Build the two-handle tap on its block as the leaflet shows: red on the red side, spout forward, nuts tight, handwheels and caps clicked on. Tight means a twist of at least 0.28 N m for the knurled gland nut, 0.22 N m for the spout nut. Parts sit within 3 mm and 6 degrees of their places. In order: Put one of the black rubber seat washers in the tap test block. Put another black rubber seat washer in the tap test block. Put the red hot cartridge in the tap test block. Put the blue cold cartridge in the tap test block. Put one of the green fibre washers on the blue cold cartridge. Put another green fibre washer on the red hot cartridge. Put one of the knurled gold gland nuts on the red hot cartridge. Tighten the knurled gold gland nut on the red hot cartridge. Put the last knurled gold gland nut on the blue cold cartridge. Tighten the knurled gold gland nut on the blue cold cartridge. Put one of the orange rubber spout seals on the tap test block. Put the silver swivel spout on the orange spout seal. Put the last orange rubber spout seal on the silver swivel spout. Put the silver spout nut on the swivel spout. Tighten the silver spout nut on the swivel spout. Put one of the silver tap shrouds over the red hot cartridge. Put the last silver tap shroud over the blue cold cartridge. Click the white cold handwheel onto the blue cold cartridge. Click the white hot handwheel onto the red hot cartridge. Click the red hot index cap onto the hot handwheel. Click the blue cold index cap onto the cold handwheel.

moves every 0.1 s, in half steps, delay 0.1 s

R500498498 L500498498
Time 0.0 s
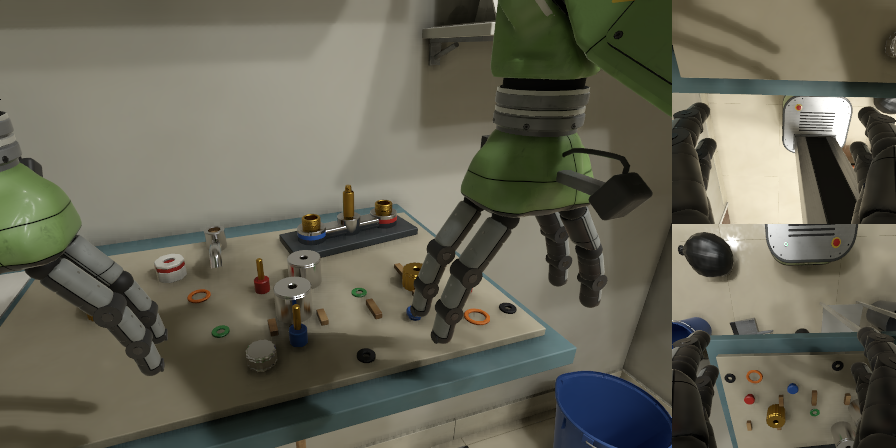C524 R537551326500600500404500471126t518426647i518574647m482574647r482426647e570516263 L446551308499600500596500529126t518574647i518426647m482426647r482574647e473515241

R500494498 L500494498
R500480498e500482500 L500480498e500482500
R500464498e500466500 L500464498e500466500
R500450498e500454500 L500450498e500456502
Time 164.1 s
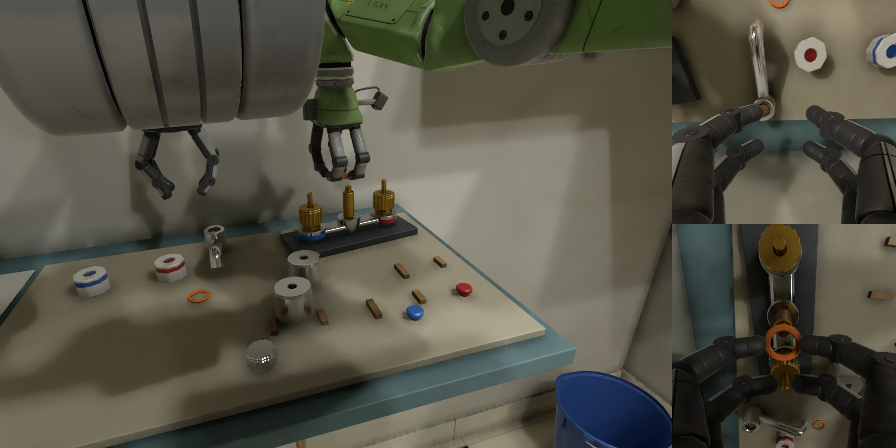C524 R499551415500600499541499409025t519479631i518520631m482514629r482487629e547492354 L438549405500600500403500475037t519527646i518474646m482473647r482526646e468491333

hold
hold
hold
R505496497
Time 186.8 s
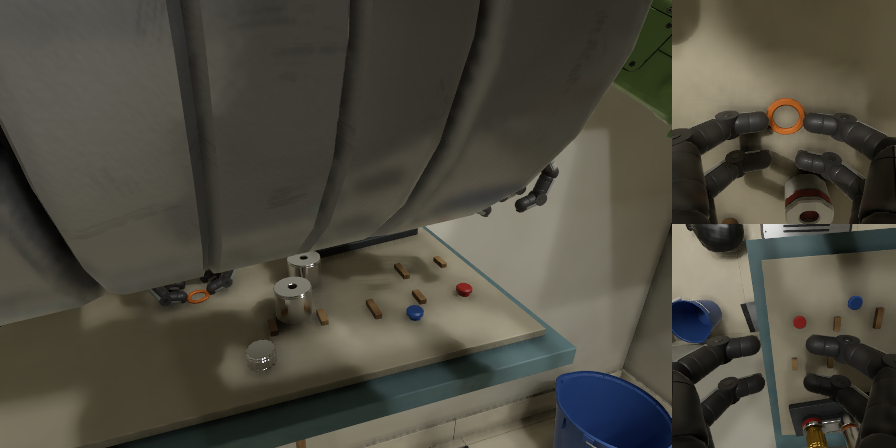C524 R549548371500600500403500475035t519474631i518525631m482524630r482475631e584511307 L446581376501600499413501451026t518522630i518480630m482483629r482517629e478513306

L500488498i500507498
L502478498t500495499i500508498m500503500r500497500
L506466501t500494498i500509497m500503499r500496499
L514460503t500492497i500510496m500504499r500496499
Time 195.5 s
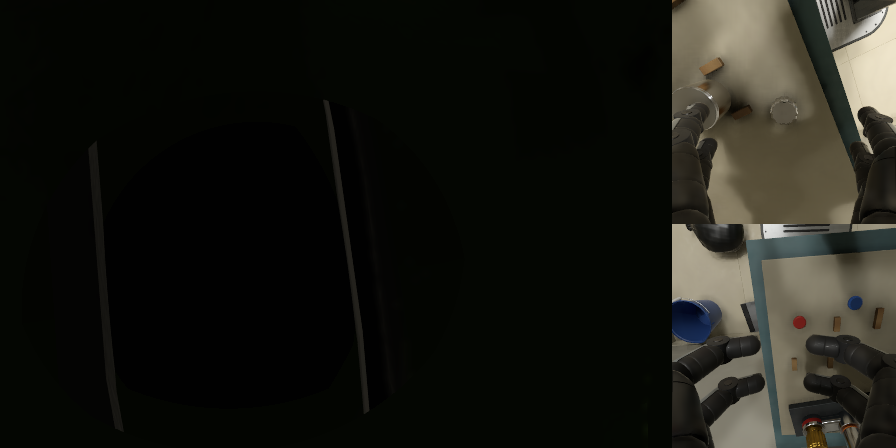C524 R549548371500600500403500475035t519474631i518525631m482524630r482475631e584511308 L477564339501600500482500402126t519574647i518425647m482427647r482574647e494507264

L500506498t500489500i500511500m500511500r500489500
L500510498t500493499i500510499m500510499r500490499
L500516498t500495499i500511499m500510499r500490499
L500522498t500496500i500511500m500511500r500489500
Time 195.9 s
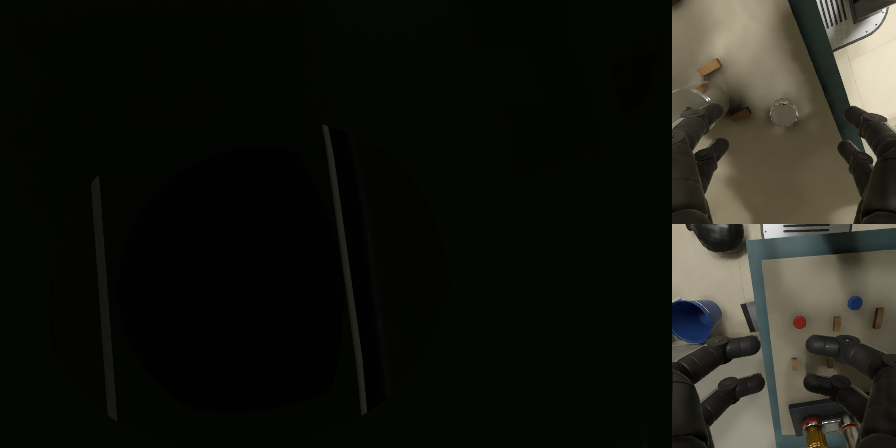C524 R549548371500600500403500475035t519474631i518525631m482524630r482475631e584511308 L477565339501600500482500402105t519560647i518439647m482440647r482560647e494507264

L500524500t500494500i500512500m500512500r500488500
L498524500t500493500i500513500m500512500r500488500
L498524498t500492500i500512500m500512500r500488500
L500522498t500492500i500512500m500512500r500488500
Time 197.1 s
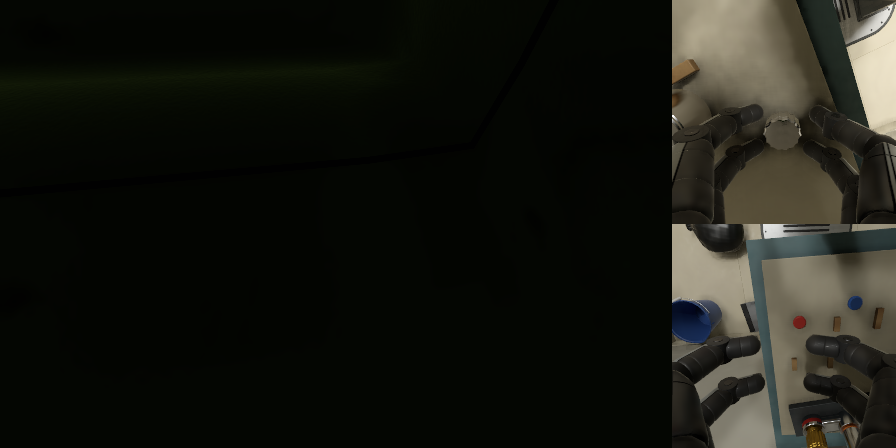C524 R549548371500600500403500475035t519474631i518525631m482524630r482475631e584511308 L477576339501600500482500402040t519530647i518474647m482474647r482526647e494511264

hold
Lt500499500i500499500m500499500r500501500
Lt500498500i500498500m500498500r500501500
Lm500499500
Lt500495500i500505500m500505500r500495500
L500500500t500491500i500511500m500511500r500489500
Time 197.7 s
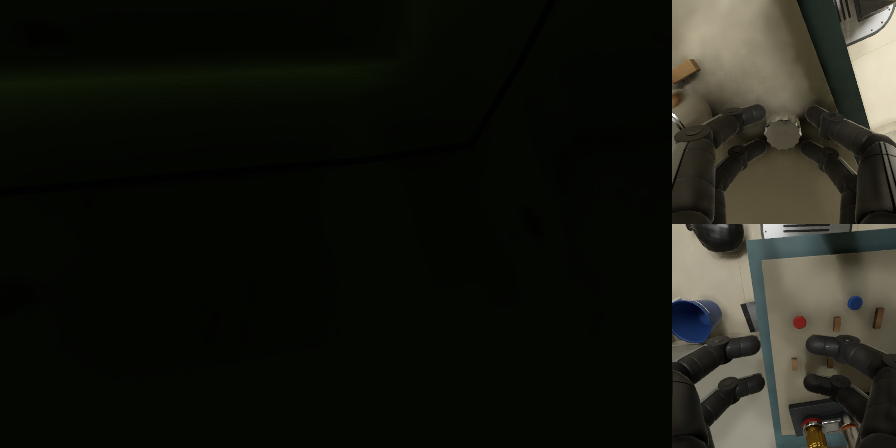C524 R549548371500600500403500475035t519474631i518525631m482524630r482475631e584511308 L477576339501600500482500402034t519526646i518475646m482475646r482524646e494511264

Lt500489500i500511500m500512500r500489500
Lt500491500m500507500r500493500
Lt500492497i500511496m500511496r500489496
Lt500483491i500525487m500526486r500475487
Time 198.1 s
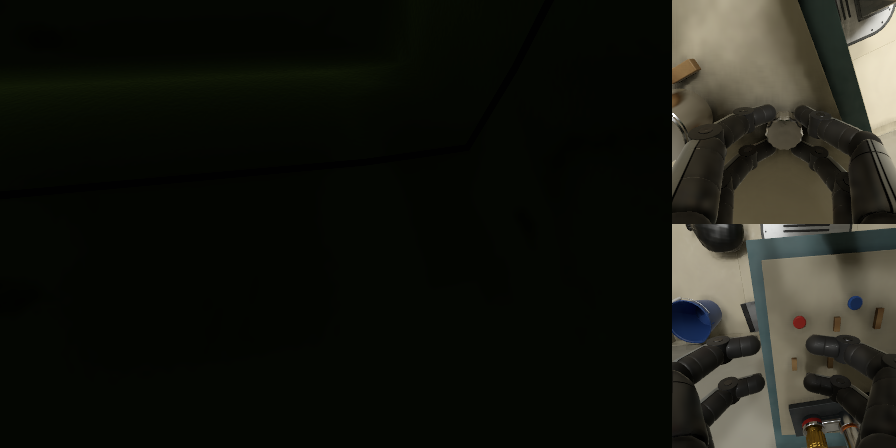C524 R549548371500600500403500475035t519474631i518525631m482524630r482475631e584511308 L477576339501600500482500402014t519515647i518485646m482486647r482514646e494511264

Lt500474485i500537476m500538475r500464476
Lt499474484i500537475m500537475r500464475
L500496498t498475486m500531479r500467478
L500490498t498478487m500520487r500469479
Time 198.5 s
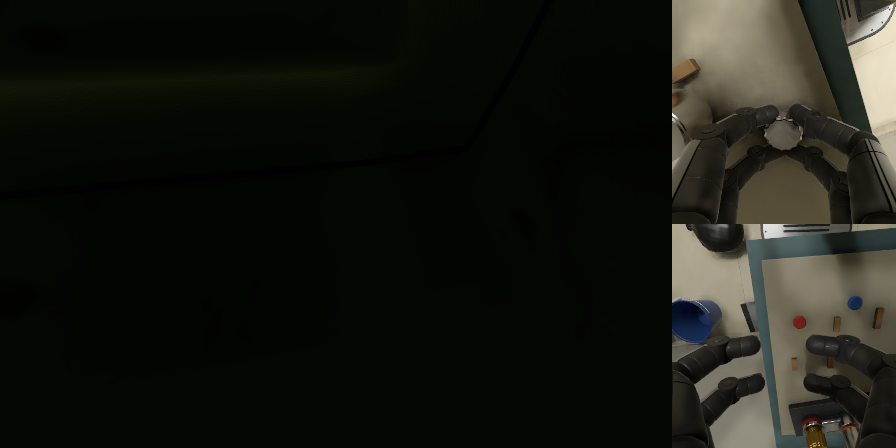C524 R549548371500600500403500475035t519474631i518525631m482524630r482475631e584511308 L477576339501600500482500402007t520510644i518487646m482499641r482506643e494511264

L502484500t498481489i500540473m500524482
L502476502500498500500
L505470507500494500500
L507468516500488500500
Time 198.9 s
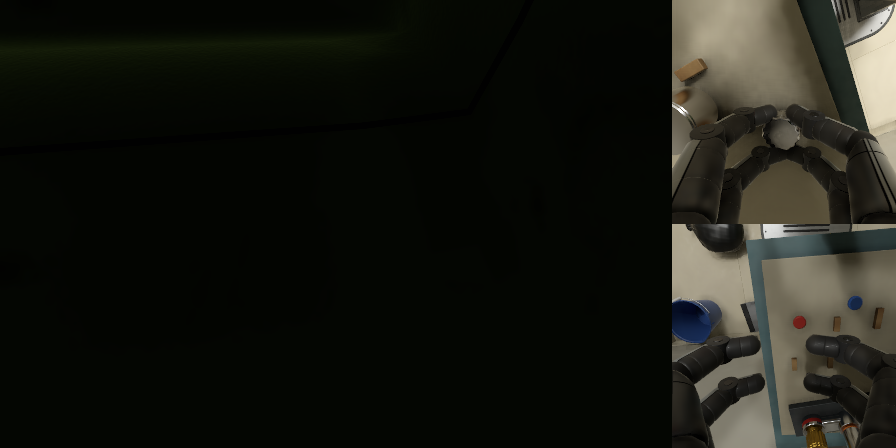C524 R549548371500600500403500475035t519474631i518525631m482524630r482475631e584511308 L477573339501600500482501402007t520509643i518486646m482500641r482505642e494510264

L509470526500482500500
L510470532500480500500
L512474535500478500500
L514478533500476500500
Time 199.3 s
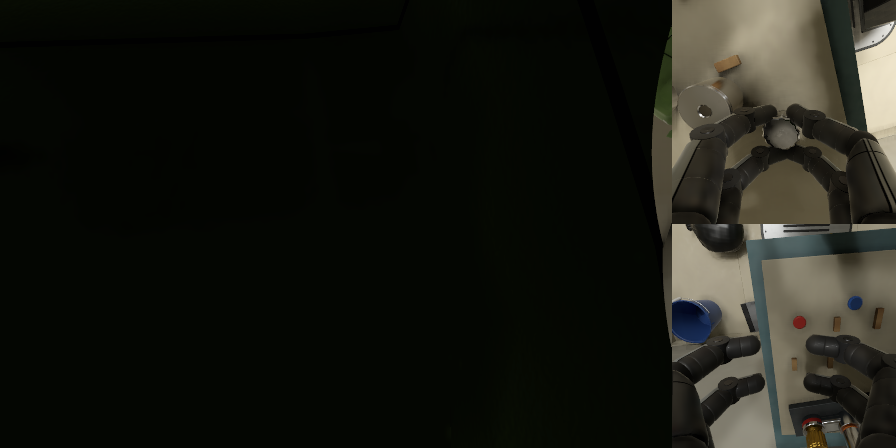C524 R549548371500600500403500475035t519474631i518525631m482524630r482475631e584511308 L479566344501600501494501400007t521509643i518486646m482499641r482506642e493508269

L514480533500476500500
L514482535500476500500t497481489i501540472
L517482542500470500500t497481490i501540473
L520478555500462500500i502540472
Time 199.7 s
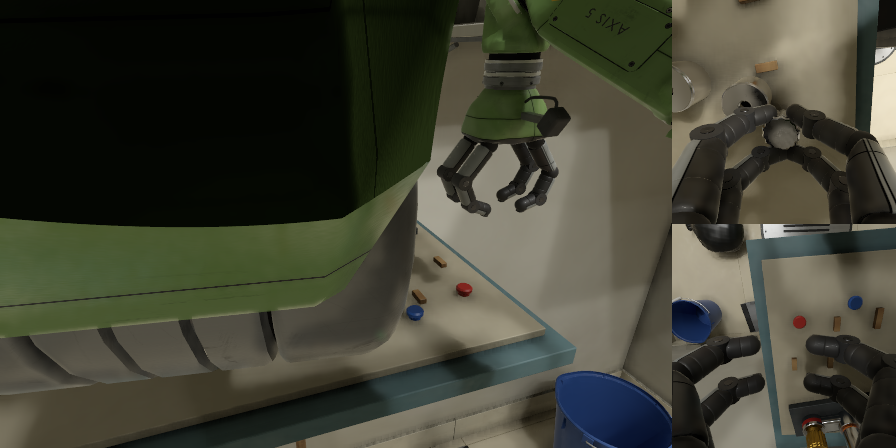C524 R549548371500600500403500475035t519474631i518525631m482524630r482475631e584511308 L482562352500600500512500401007t520509643i518486646m482500641r482505642e491505276

L526476568502454500500i502540472
L531474583502446498500i502540472
L534474590502438498500i502540472
L536472592502434500500i502540473m500524483r500471481
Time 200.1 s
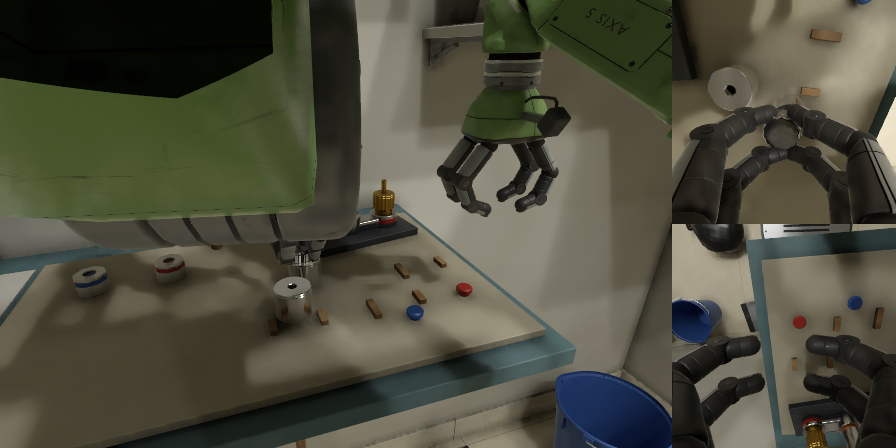C524 R549548371500600500403500475035t519474631i518525631m482524630r482475631e584511308 L487558366500600500544500410008t520510644i518486646m482500641r482506642e490503291

L536470592502434500500i502540472
L534468594502434500500t497481490i502540472m500523483
L530470593502434500500i503540472
L530474593502436498500i503540472
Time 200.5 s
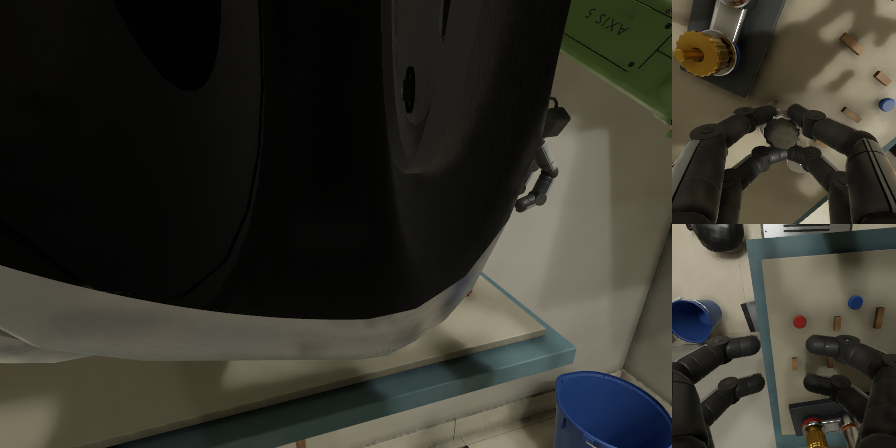C524 R549548371500600500403500475035t519474631i518525631m482524630r482475631e584511307 L494552387500600500581500441008t520510644i518486646m482500641r482506642e492496311

L529478587504442499500i503540473
L528480578504446501500t497482490i503540473m500523484r500471482
L528482566502452500500i503539473
L524486557502460500500i503539473r500472482
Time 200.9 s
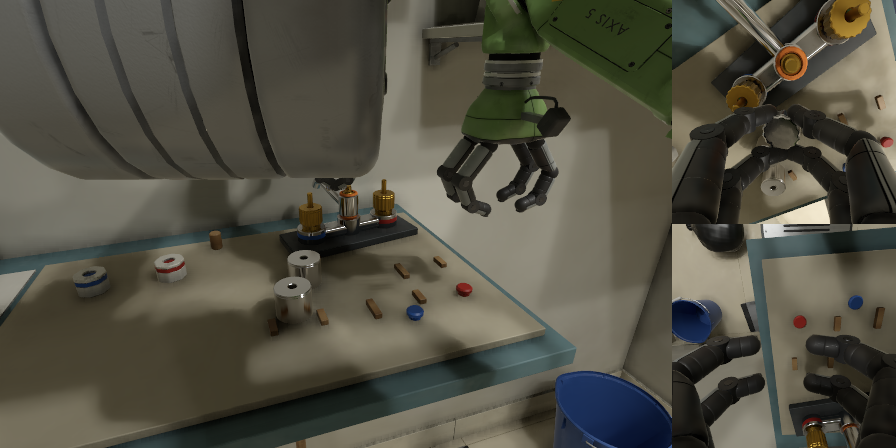C524 R549548371500600500403500475035t519474631i518525631m482524630r482475631e584511307 L500548406500600499598500481008t520510644i518486646m482500641r482506642e495487330

L518492546504468501500i503539473
L513500531504478501500i503539473
L505508517502486498500i503539473
L501512506502494498500i504539473
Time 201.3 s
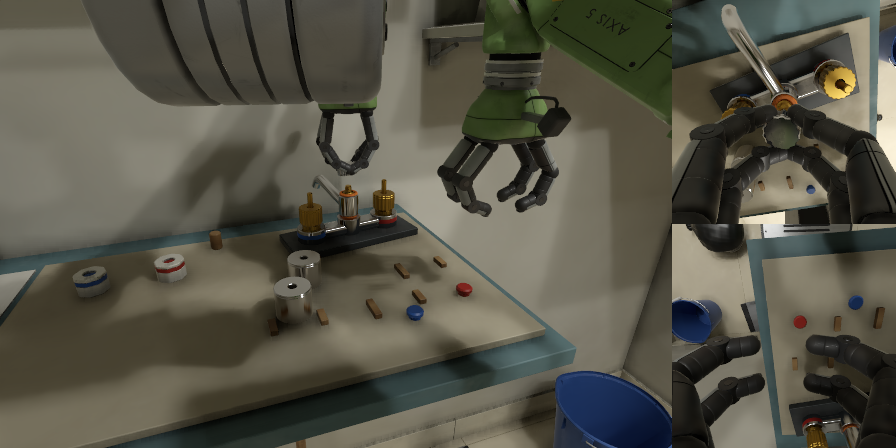C524 R549548371500600500403500475035t519474631i518525631m482524630r482475631e584511307 L504546417499600500600501505008t520510644i518486646m482500641r482506642e497481340

L498508500i504540473
Li504540473
L498500498t497482491i504540472
Li504540472
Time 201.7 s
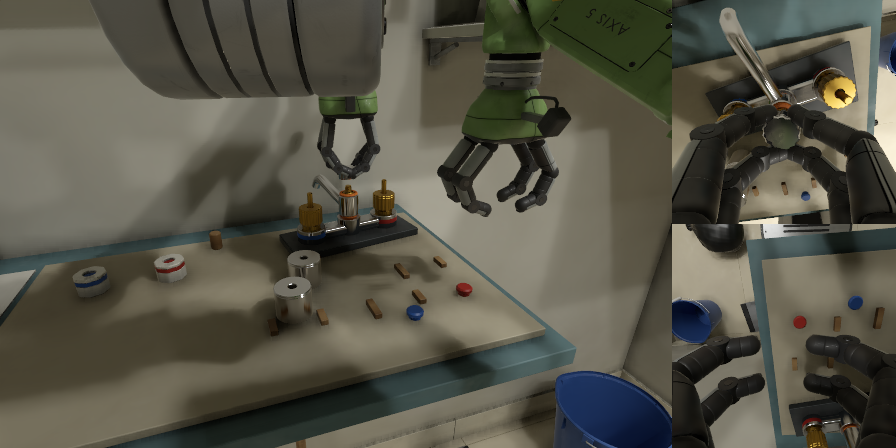C524 R549548371500600500403500475035t519474631i518525631m482524630r482475631e584511307 L505548418500600500600500508008t520510644i518486646m482500641r482506642e497482341

Li504540472
L498500498500492500500i504539472m500522484
L499502496500478500500t497482491i504539473r500472483
L501506494500470500500t497483491i504539473m500522485
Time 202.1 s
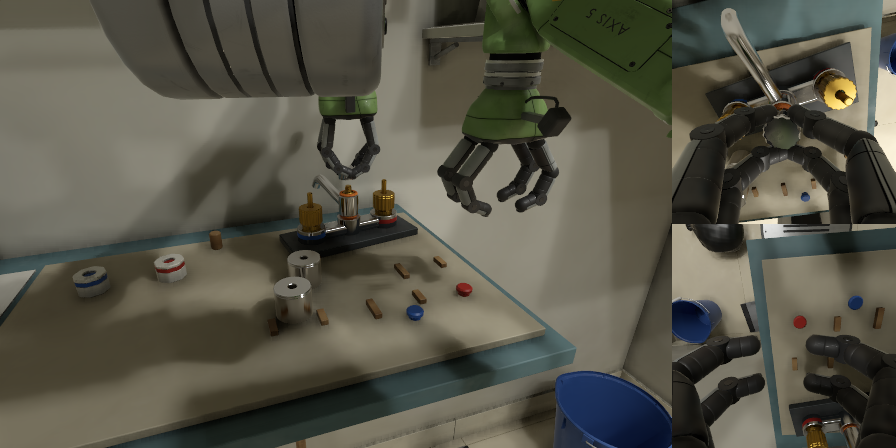C524 R549548371500600500403500475035t519474631i518525631m482524630r482475631e584511307 L504548418500600500599500510008t520510645i518486646m482500641r482506642e497482341

L501512494500466500500i504539473m500521485r500473483
L501514496500466500500i505538473
L501514496500466500500i505538473
L500510498502474500500i505538473
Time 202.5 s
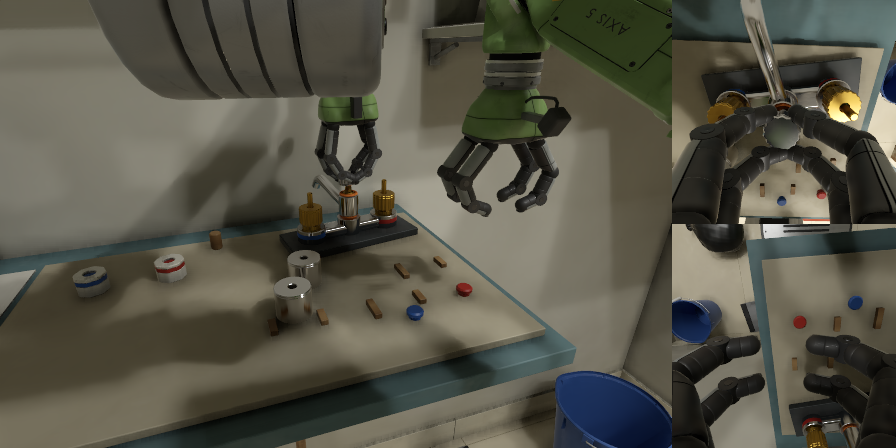C524 R549548371500600500403500475035t519474631i518525631m482524630r482475631e584511307 L505551418500600500594500533008t520510645i518486646m482500641r482506642e497482341

L498508498i505538473
L500504498500496500500i505539473
Lt498483491i505539473
Li505539473
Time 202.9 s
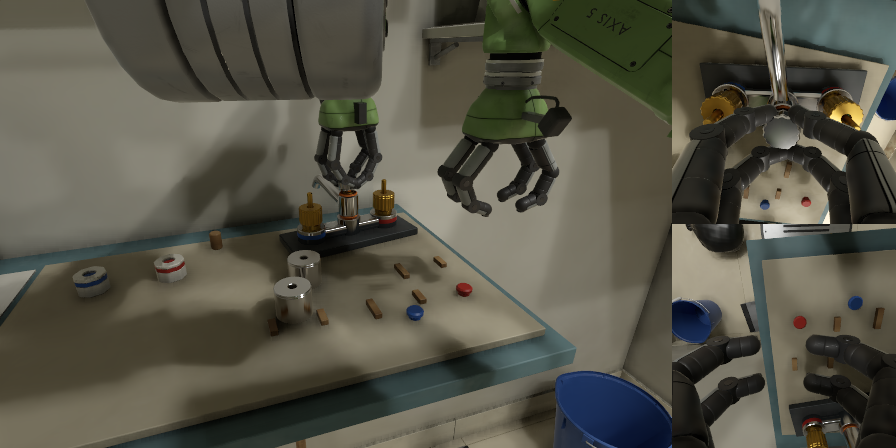C524 R549548371500600500403500475035t519474631i518525631m482524630r482475631e584511307 L505552418499600501590500545009t519511645i518486646m482500641r482506642e497482341

Li505539473
Li505539472m500522485r500472483
L500502498500514500500i505539472
L500502498500536500500i505539472
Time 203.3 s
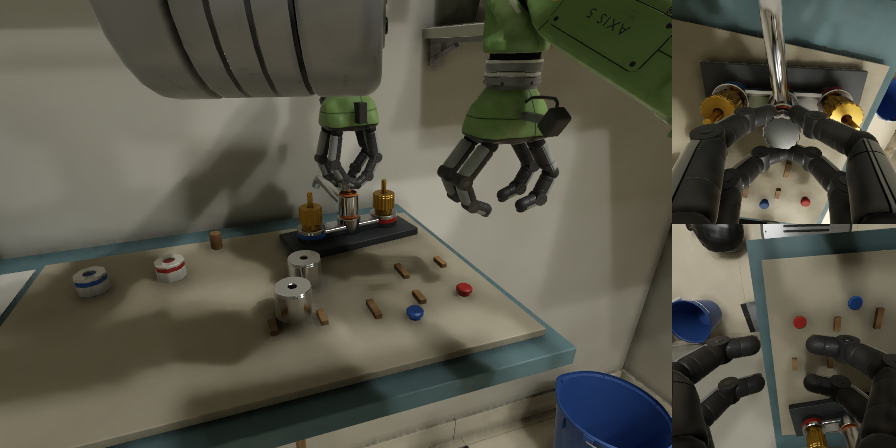C524 R549548371500600500403500475035t519474631i518525631m482524630r482475631e584511307 L505552418499600500590501544009t519511645i518486646m482500641r482506642e497482341

L500502498500564500500i505539472
L500500498500594498500i505539472
L500500498500612498500i505539472
L500500500500618498500i505539472
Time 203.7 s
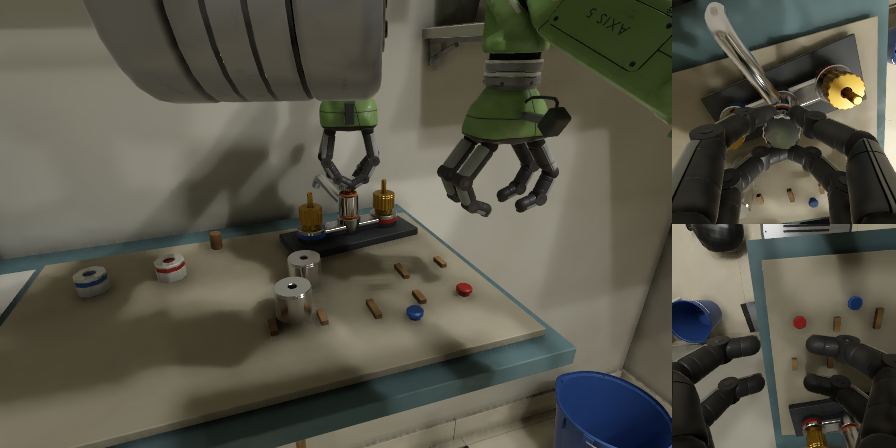C524 R549548371500600500403500475035t519474631i518525631m482524630r482475631e584511307 L504552417499600500600501492009t519511645i518486646m482500641r482506642e497484341

L500500500500620500500i505539472
L500500500500620500500i505539472
L502502500500620500500i506539472
L502502500500620498500i506539472
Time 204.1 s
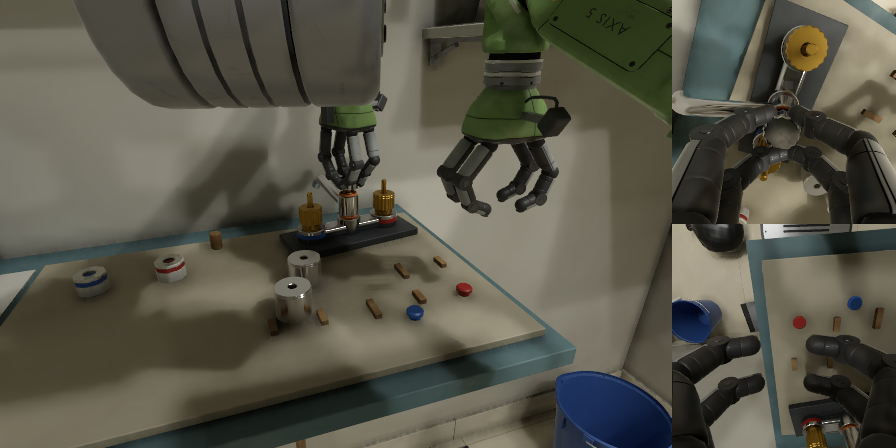C524 R549548371500600500403500475035t519474631i518525631m482524630r482475631e584511307 L504552417500600501559501419009t519511645i518486646m482500641r482506642e497488340

L504502501500620498500i506539472
L504502499500620500500i506540471m500522484r500472482
L506500499500620500500t498482491i506540471
L507500497498620500500i506540471
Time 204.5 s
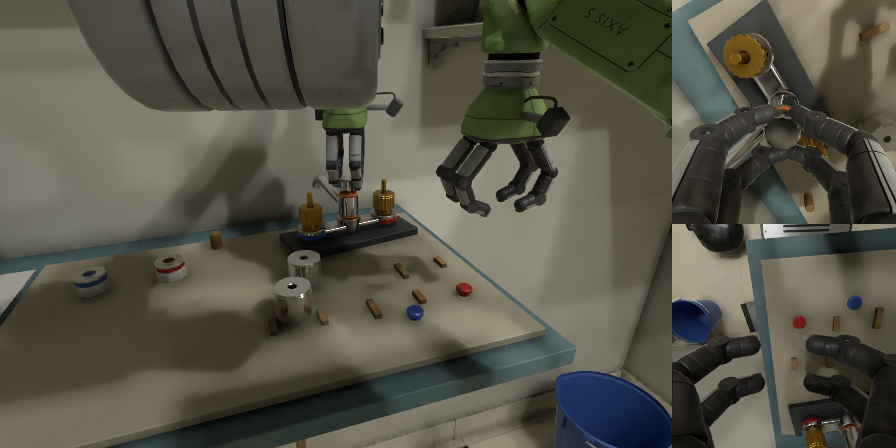C524 R549548371500600500403500475035t519474631i518525631m482524630r482475631e584511307 L503553417500600501476501403009t519511645i518486646m482500641r482506642e497491340

L507502497498620500500i506540471r500471482
L507502495500620500500i506540471
L505502495500620500500i506540471
L505502495500622500500i506540471
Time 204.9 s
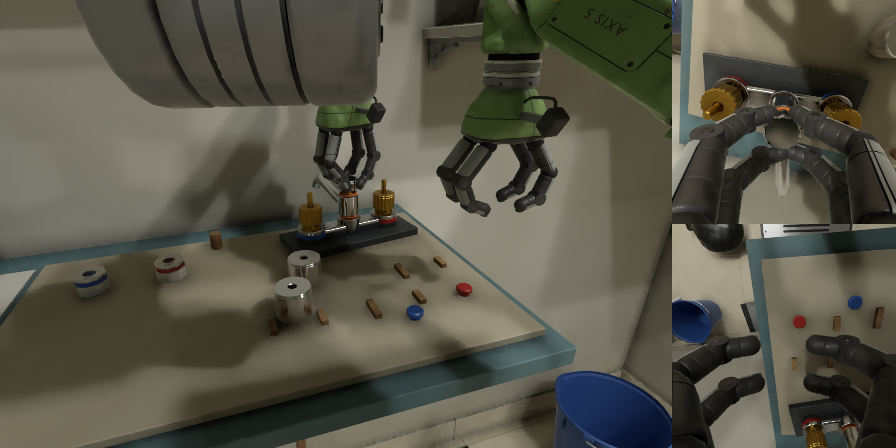C524 R549548371500600500403500475035t519474631i518525631m482524630r482475631e584511307 L503553418501600500410501455009t519511645i518486646m482500641r482506642e497494341

L503502492500620500500i506539471r500472482
L503502492500620500500i506539471
L501502492500620502500t498483491i506539471
L501502492500620502500t498482491i506539471
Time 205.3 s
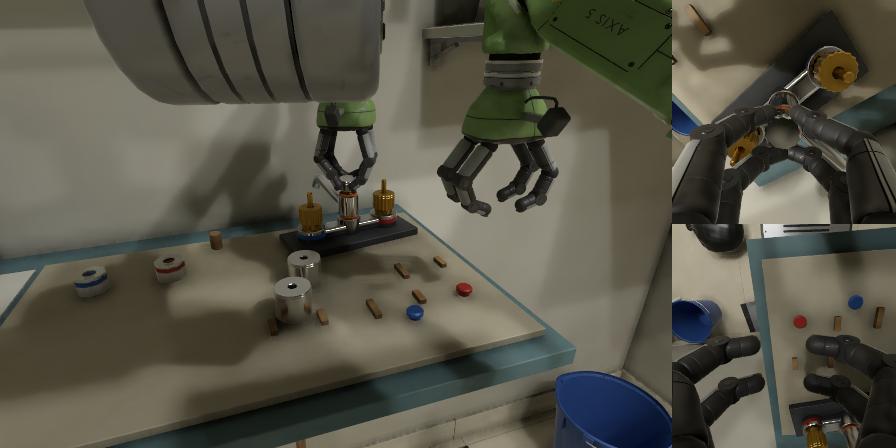C524 R549548371500600500403500476035t519474631i518525631m482524630r482475631e584511307 L503553418500600500408501540009t519511645i518486646m482500641r482506642e497498341

L499502492500620502500i506540471r500471482
L499502494498620500500i506540471m500523484
L499502494498620500500i506540471
L497502495500620500500i506540471
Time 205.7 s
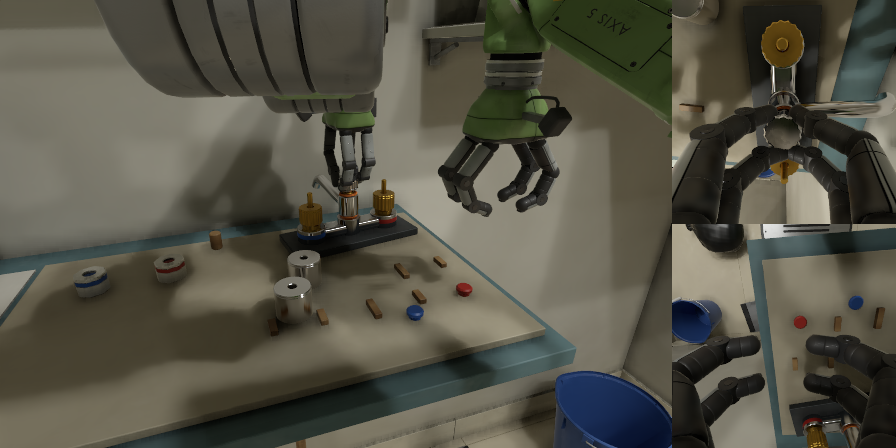C524 R549548371500600500403500475035t519474631i518525631m482524630r482475631e584511307 L504553418500600499471501596009t519511645i518487646m482500641r482506642e497500341

L497504495500610500500i506540471m500522484
L497504495500590500500i506540471
L496504497500562500500i506540471
Li506540471
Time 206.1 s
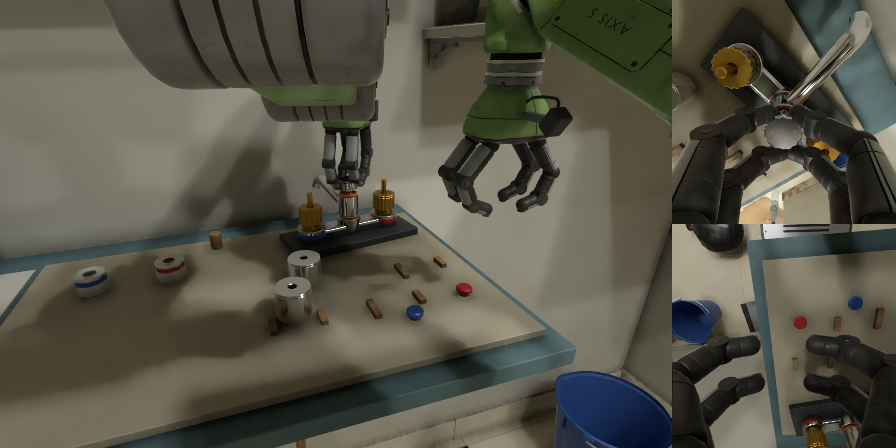C524 R549548371500600500403500475035t519474631i518525631m482524630r482475631e584511307 L504553418499600500542501591009t519511645i518486646m482500641r482507642e497502342

L496504497500508500500i506540471
Lt497482491i506540471
Li506540471
L496504497500498500500t499491496i503523488m500512493r500484492
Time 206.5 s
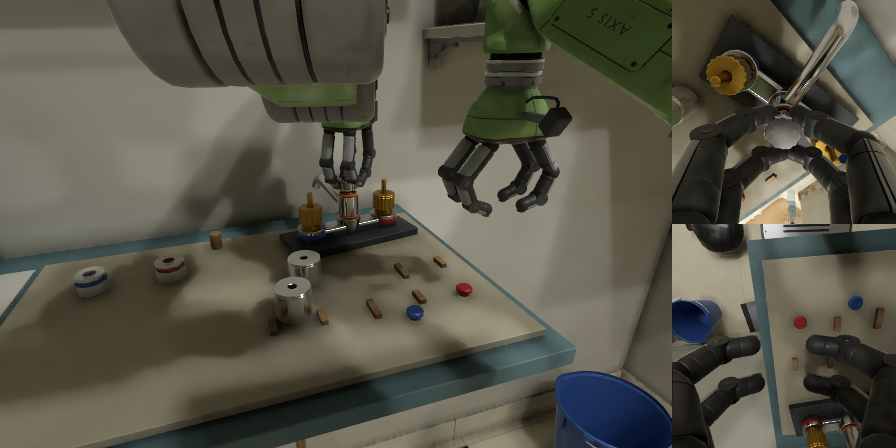C524 R549548371500600500403500475035t519474631i518525631m482524630r482475631e584511307 L504553418499600500548501588009t519512645i518486646m482500641r482507642e497502342

L496504497500496500500t501500500i500501500m500501500r500499500
L496502497500492500500t500501500i500499500m500499500r500501500
L494500497500488500500t500501500i500499500m500498500r500501500
L494500497500472498500t499501500i500499500m500497500r500502500
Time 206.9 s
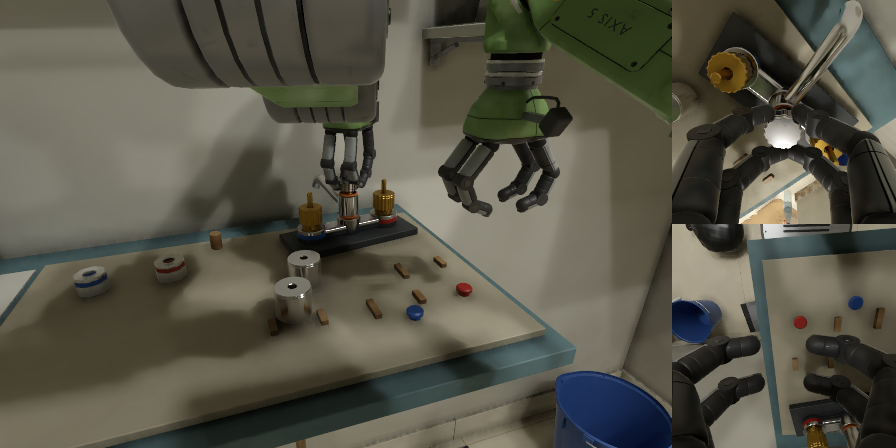C524 R549548371500600500403500475035t519474631i518525631m482524630r482475631e584511307 L505553418499600500545501589014t520514646i518484646m482500641r482507643e497502342

L492498497500452498500t499502499i500499499m500496500r500503500
L494498497500428500500t499507500i500494500m500484503r500511502
L494498497500404500500t499508500i500493500m500478505r500512503
L495498495500390500500t499508501m500477505r500510503
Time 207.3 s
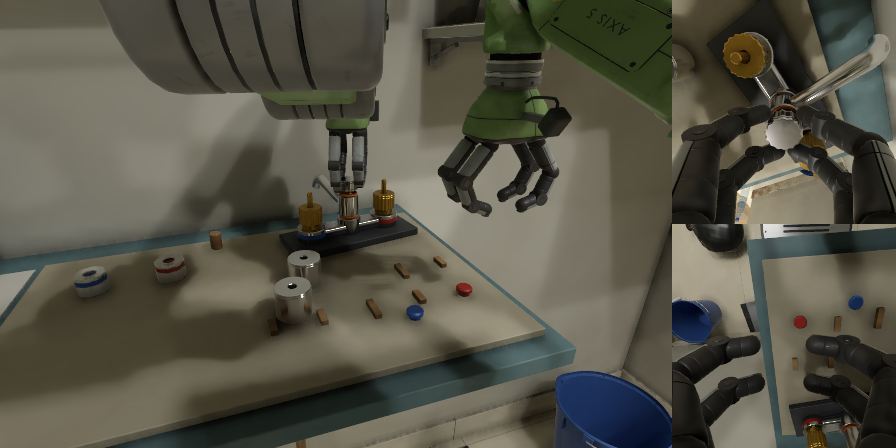C524 R549548371500600500403500475035t519474631i518525631m482524630r482475631e584511307 L504553418499600499505501600024t519520646i518479646m482490643r482514644e497501341

L499498496500386500500t500502501i500499500m500487503r500506502
L501498496500388500500m500498501
L500498498500386500500t500498500m500503500
L498498498500386500500
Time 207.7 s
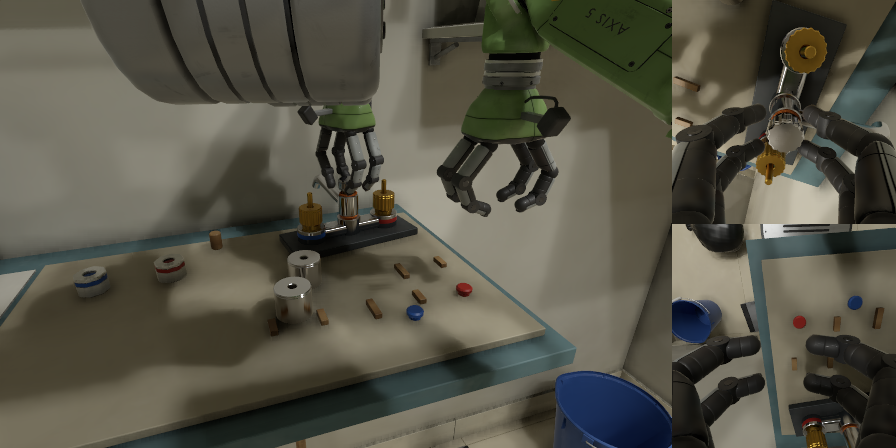C524 R549548371500600500403500475035t519474631i518525631m482524630r482475631e584511307 L503553417500600499429501571031t519524647i518477646m482475647r482522646e497498341

L498498498500386500500
L499498496500388500500e500490500
L501498496500388500500
L500498498500386500500
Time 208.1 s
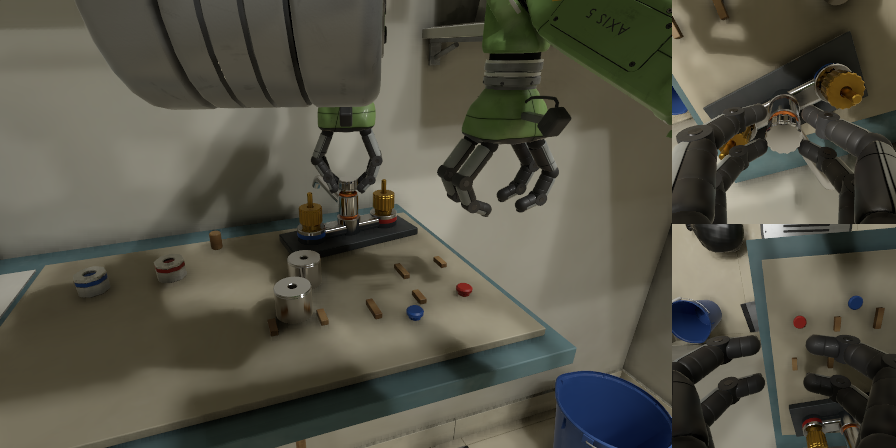C524 R549548371500600500403500475035t519474631i518525631m482524630r482475631e584511307 L503553417500600499400500495030t518523647i518477646m482477646r482522646e497495340

L500498498500386500500r500501500
L500498498500388500500
L498498498500388500500
L498498500500386500500e499486504
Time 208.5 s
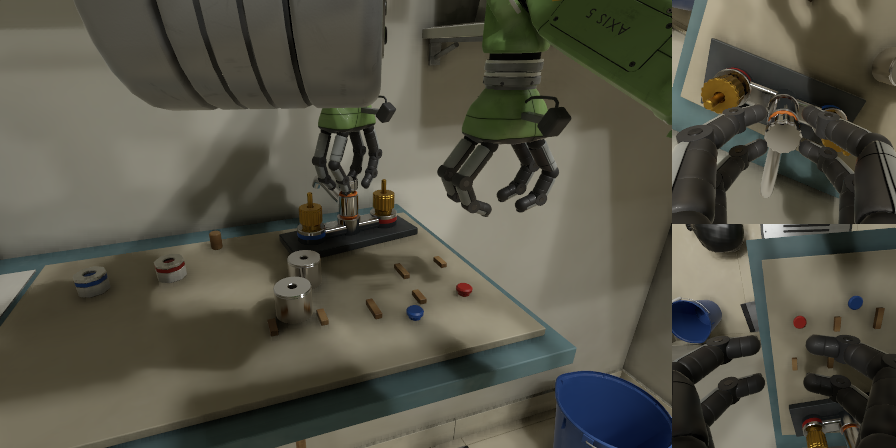C524 R549548371500600500403500475035t519474631i518525631m482524630r482475631e584511307 L504553417501600500437500423030t518523647i518477646m482477646r482523646e497492340

L498498498500386500500e499498504
L498498498500388500500
L500498498500388500500
L501498496500386500500
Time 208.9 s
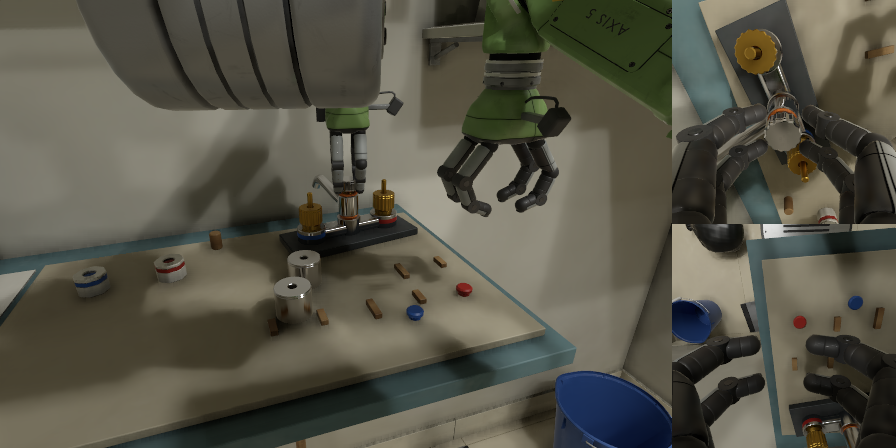C524 R549548371500600500403500475035t519474631i518525631m482524630r482475631e584511307 L504553417501600500515500401030t518523647i518477646m482477646r482523646e497489340

L501496496502386500500
L500496498502386500500
L500498498500386500500
L498498498500388500500
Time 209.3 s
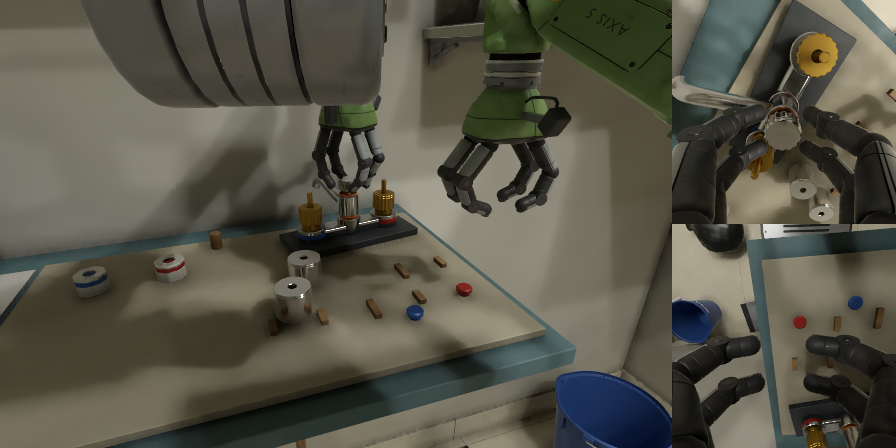C524 R549548371500600500403500475035t519474631i518525631m482524630r482475631e584511307 L504552417500600501584500446030t518523647i518477646m482477646r482523646e497485340

L498498498500388500500
L498500498500398500500
L498500498500414500500
L500498498500442500500
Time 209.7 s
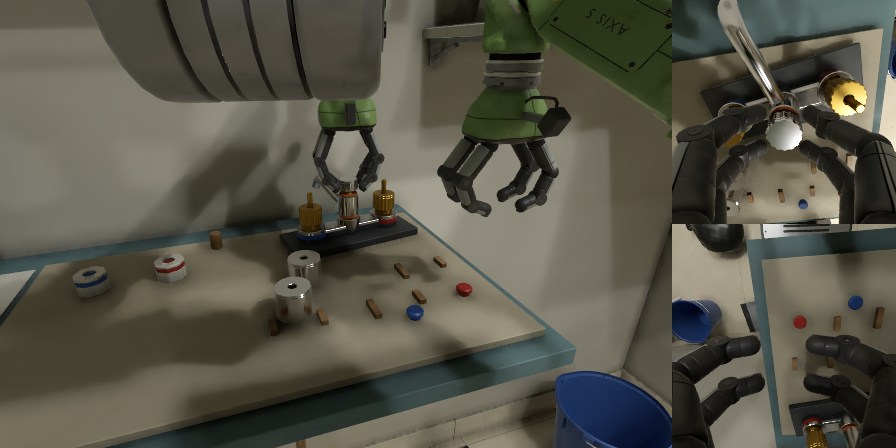C524 R549548371500600500403500475035t519474631i518525631m482524630r482475631e584511307 L504553418500600500598500520030t518523647i518477646m482477646r482523646e497482341

L500498498500474500500
hold
hold
hold
L500498498500504500500t500495500i500505500m500505500r500495500
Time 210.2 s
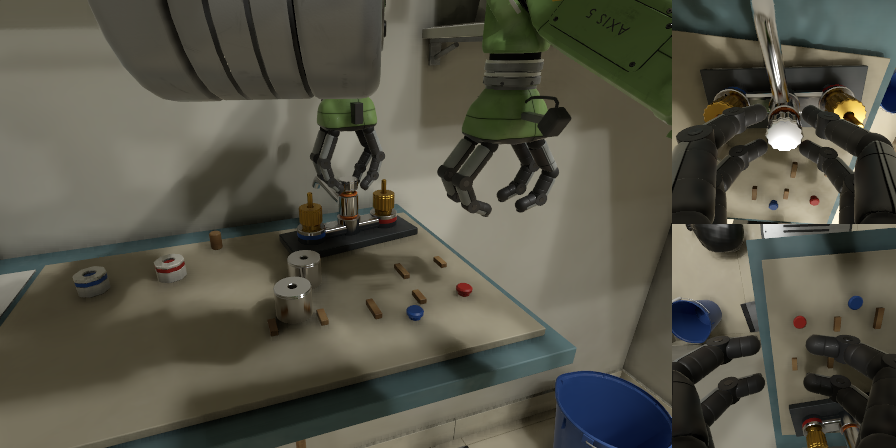C524 R549548371500600500403500475035t519474631i518525631m482524630r482475631e584511307 L504553418500600500593500538030t518523647i518477646m482477646r482523646e497482341

L500498498500506500500t500489500i500511500m500511500r500490500
L501498496500508500500t500489500i500511500m500512500r500489500
L501498496500510500500t500493498i500511497m500511497r500489497
L501498496500516500500t500484492i500523489m500523489r500477489
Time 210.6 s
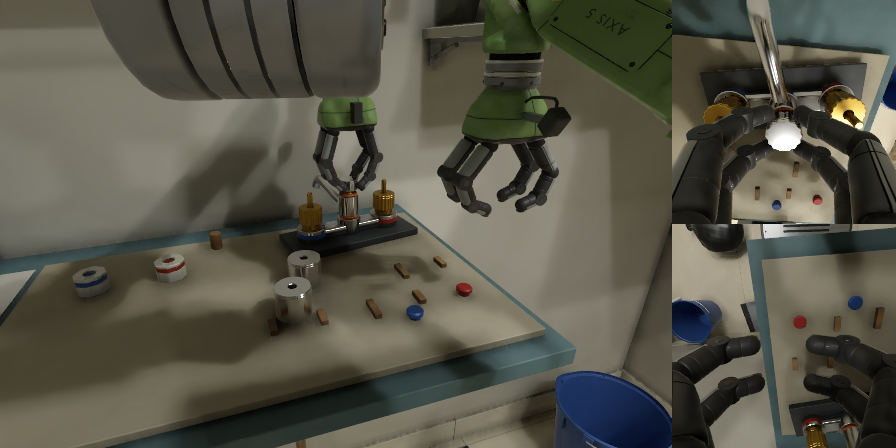C524 R549548371500600500403500475035t519474631i518525631m482524630r482475631e584511307 L504553418500600500594500534013t518514647i518485647m482485647r482515646e497482341

L501498496502526500500t500481489i500526485m500527485r500475486
L501496496502544500500t500483491i500524487m500524487r500478488
L501496496500564500500i500525486r500478488
L500496498500586500500t499483491i500527485m500524486r500476487
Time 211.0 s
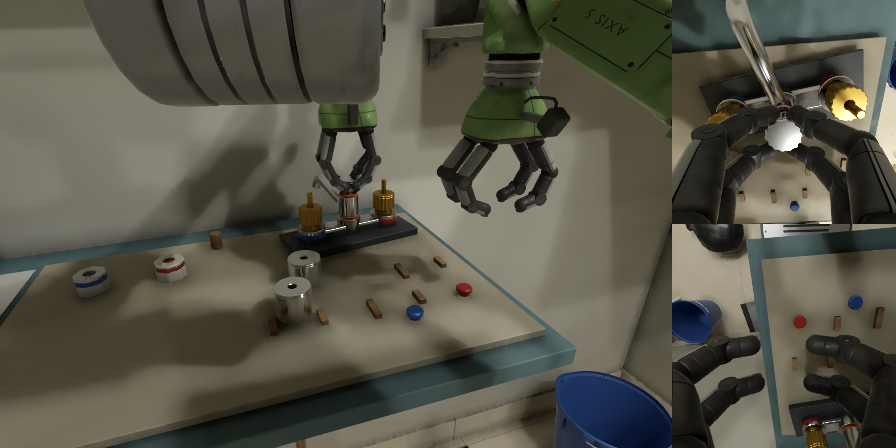C524 R549548371500600500403500475035t519474631i518525631m482524630r482475631e584511307 L504553418499600501599501515007t519511645i518488645m482490645r482510644e497484340

L500496498500602500500t499481490i500529483m500526485r500474485
L500496498500610500500t499479488i500532480m500530482r500470482
L500496498500612498500t499476486i500536476m500533478r500467479
L500496498500612498500t498476485i500537475m500534477r500466477
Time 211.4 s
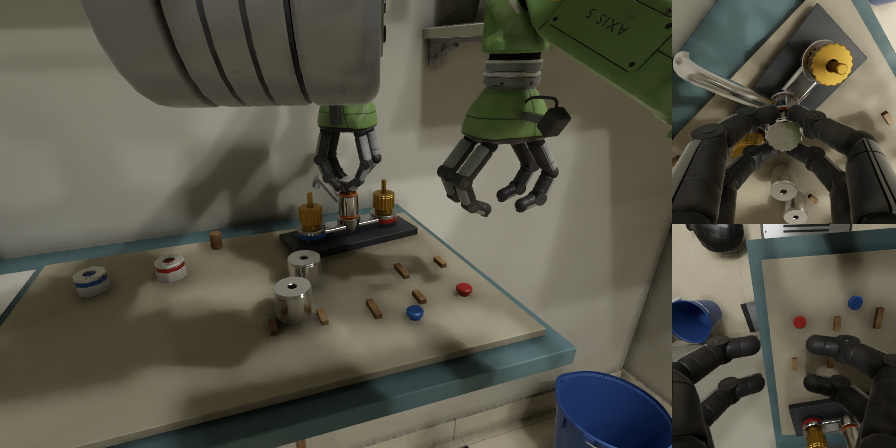C524 R549548371500600500403500475035t519474631i518525631m482524630r482475631e584511307 L504553417499600500585501447006t520510645i518488645m482490645r482510644e497487341

L500496498500610500500
L503496496500612500500t498477486m500533478r500466478
L503494496500612498500
L503496496500612498500
